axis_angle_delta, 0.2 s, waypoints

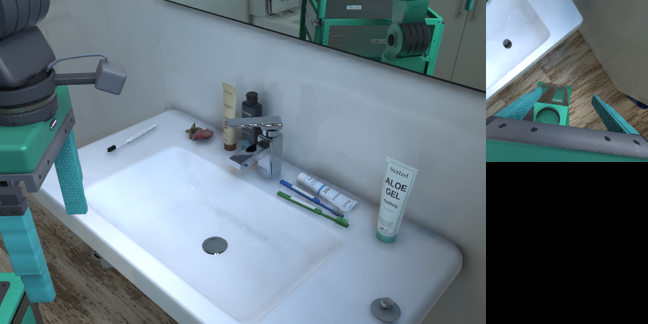R 601 -153 1176, 0 0 -100, 0 -100 0, 128. Camera 793 -564 1550, 3 84 -55, 100 -3 0

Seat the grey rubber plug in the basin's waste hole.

stay
